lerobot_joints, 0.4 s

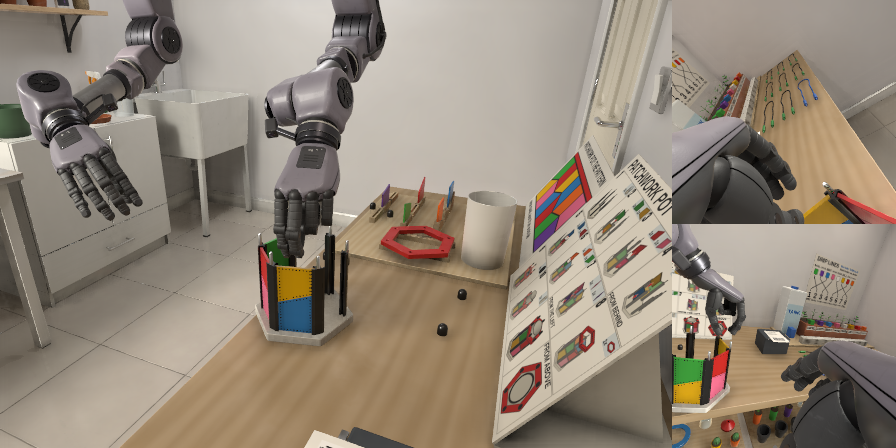R joints -7 -5 76 -124 63 111, 349 12 182, -17 43 -89, 63 73 24, 96, tips 15 -12 123, 26 105 124, 5 106 125, -16 106 122, -40 102 103. L joints -25 2 102 -13 -36 20, 341 306 161, 9 3 -100, -98 -20 -10, 18, tips 15 -30 124, 22 -63 125, 5 -63 125, -11 -40 65, -27 -38 59. Torso joints 732. Base. Camera 828 564 426, -85 -35 -39, -39 92 2
{"right_j1.pos": -6.8, "right_j2.pos": -4.6, "right_j3.pos": 76.0, "right_j4.pos": -123.7, "right_j5.pos": 63.4, "right_j6.pos": 110.7, "right_grip.pos": 100, "right_thumb_x.pos": 15.1, "right_thumb_y.pos": -12.0, "right_thumb_z.pos": 123.1, "right_index_x.pos": 25.9, "right_index_y.pos": 105.5, "right_index_z.pos": 124.4, "right_middle_x.pos": 5.0, "right_middle_y.pos": 106.2, "right_middle_z.pos": 125.3, "right_ring_x.pos": -16.1, "right_ring_y.pos": 106.2, "right_ring_z.pos": 121.7, "right_little_x.pos": -39.7, "right_little_y.pos": 102.0, "right_little_z.pos": 103.2, "left_j1.pos": -25.3, "left_j2.pos": 1.9, "left_j3.pos": 102.0, "left_j4.pos": -13.0, "left_j5.pos": -35.6, "left_j6.pos": 20.4, "left_grip.pos": 18, "left_thumb_x.pos": 14.9, "left_thumb_y.pos": -30.1, "left_thumb_z.pos": 124.1, "left_index_x.pos": 21.9, "left_index_y.pos": -62.9, "left_index_z.pos": 125.4, "left_middle_x.pos": 5.0, "left_middle_y.pos": -62.6, "left_middle_z.pos": 124.8, "left_ring_x.pos": -11.4, "left_ring_y.pos": -40.5, "left_ring_z.pos": 65.5, "left_little_x.pos": -27.1, "left_little_y.pos": -38.1, "left_little_z.pos": 59.0, "t1.pos": 732.0, "forward.pos": 0.0, "left.pos": 0.0, "turn_left.pos": 0.0}

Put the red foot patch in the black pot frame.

{"right_j1.pos": -6.8, "right_j2.pos": -4.6, "right_j3.pos": 76.0, "right_j4.pos": -123.7, "right_j5.pos": 63.4, "right_j6.pos": 110.7, "right_grip.pos": 100, "right_thumb_x.pos": 15.0, "right_thumb_y.pos": -11.9, "right_thumb_z.pos": 123.1, "right_index_x.pos": 25.9, "right_index_y.pos": 105.4, "right_index_z.pos": 124.4, "right_middle_x.pos": 5.0, "right_middle_y.pos": 106.2, "right_middle_z.pos": 125.3, "right_ring_x.pos": -16.1, "right_ring_y.pos": 106.2, "right_ring_z.pos": 121.8, "right_little_x.pos": -39.7, "right_little_y.pos": 102.0, "right_little_z.pos": 103.2, "left_j1.pos": -26.2, "left_j2.pos": 5.1, "left_j3.pos": 107.1, "left_j4.pos": -2.7, "left_j5.pos": -39.1, "left_j6.pos": 9.7, "left_grip.pos": 18, "left_thumb_x.pos": 15.0, "left_thumb_y.pos": -30.2, "left_thumb_z.pos": 124.2, "left_index_x.pos": 21.5, "left_index_y.pos": -62.5, "left_index_z.pos": 125.4, "left_middle_x.pos": 5.0, "left_middle_y.pos": -62.6, "left_middle_z.pos": 124.7, "left_ring_x.pos": -11.4, "left_ring_y.pos": -40.4, "left_ring_z.pos": 65.6, "left_little_x.pos": -27.5, "left_little_y.pos": -38.2, "left_little_z.pos": 58.5, "t1.pos": 732.0, "forward.pos": -0.1, "left.pos": 0.0, "turn_left.pos": 0.0}
